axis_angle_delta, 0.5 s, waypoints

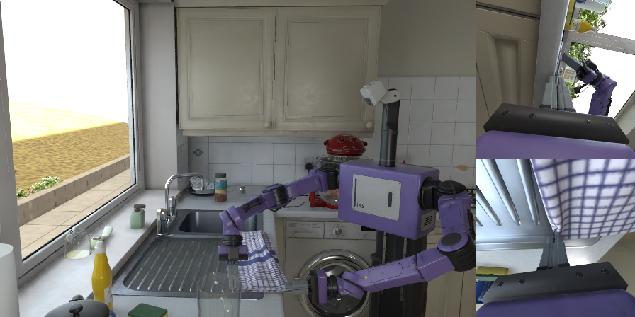R 717 -153 35, 25 31 -92, -82 57 -3, 2. L 572 -42 15, 73 -68 -7, 5 -5 100, 5. Camera 1502 754 634, -66 -74 -15, -75 66 0

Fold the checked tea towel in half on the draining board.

right position: 0.0 0.0 0.0; gripper: 0.2
left position: -0.1 0.1 0.1; gripper: 0.1
